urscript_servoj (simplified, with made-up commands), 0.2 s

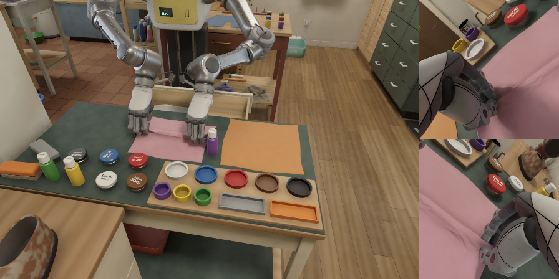R joints 88 14 -90 43 -116 55 -121, 800 49 813, 3 -8 -100, 100 0 3, 6, tips 17 40 129, 23 59 130, 6 67 132, -11 70 132. L joints 55 40 -54 80 37 -62 44, 813 234 814, 5 6 -100, -99 11 -4, 0, tips 19 -51 128, 24 -62 132, 7 -66 133, -11 -68 131. Torso joints 650. Base. Camera 1505 383 1376, -77 -12 -63, -15 99 0
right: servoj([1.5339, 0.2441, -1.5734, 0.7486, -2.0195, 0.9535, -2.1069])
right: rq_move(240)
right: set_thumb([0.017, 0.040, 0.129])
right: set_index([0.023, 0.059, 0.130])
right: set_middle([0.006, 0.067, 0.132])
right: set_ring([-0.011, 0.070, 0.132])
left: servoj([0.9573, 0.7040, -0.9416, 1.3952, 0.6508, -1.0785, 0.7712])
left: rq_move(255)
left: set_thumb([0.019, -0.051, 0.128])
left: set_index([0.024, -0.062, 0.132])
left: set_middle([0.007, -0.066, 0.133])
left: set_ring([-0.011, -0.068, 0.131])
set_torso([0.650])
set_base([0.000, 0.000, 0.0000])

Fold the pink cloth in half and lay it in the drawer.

right: servoj([1.5325, 0.2380, -1.5737, 0.7345, -2.0228, 0.9452, -2.1108])
right: rq_move(188)
right: set_thumb([0.015, 0.025, 0.134])
right: set_index([0.024, 0.069, 0.136])
right: set_middle([0.007, 0.070, 0.135])
right: set_ring([-0.011, 0.066, 0.132])
left: servoj([0.9611, 0.6991, -0.9431, 1.3828, 0.6519, -1.0742, 0.7661])
left: set_thumb([0.019, -0.060, 0.124])
left: set_index([0.023, -0.054, 0.130])
left: set_middle([0.007, -0.062, 0.132])
left: set_ring([-0.011, -0.065, 0.131])
set_base([0.000, 0.000, 0.0003])
